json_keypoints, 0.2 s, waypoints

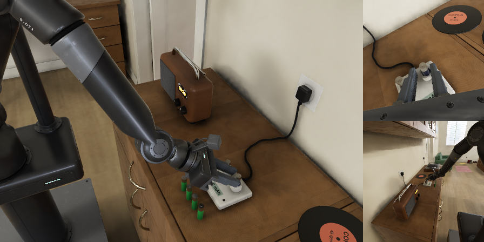R 449 553 67, 30 78 -55, 93 -36 0, 27. Camera 799 241 620, -69 33 -64, 42 91 1
{"arm": {"points": [413.0, 459.0, 133.0, 427.1, 561.1, 67.3, 470.8, 544.3, 67.3]}}

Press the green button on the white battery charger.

{"arm": {"points": [387.8, 435.7, 139.9, 421.5, 529.5, 72.2, 439.5, 520.9, 72.2]}}
